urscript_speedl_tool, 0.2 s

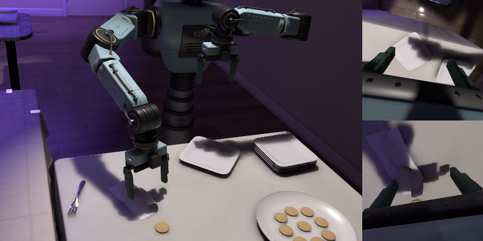R -18 701 840, 12 98 -13, 74 0 67, 110. L 170 492 1176, 0 100 0, 93 0 36, 110. Camera 737, 5 49 87, 99 -11 0

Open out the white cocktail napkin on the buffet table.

speedl(in_tool([0.040, -0.082, -0.100, 0.00, 0.00, 0.00]), a=5) # right
rq_move(0) # right
speedl(in_tool([0.000, 0.000, 0.000, 0.00, 0.00, 0.00]), a=5) # left
rq_move(0) # left
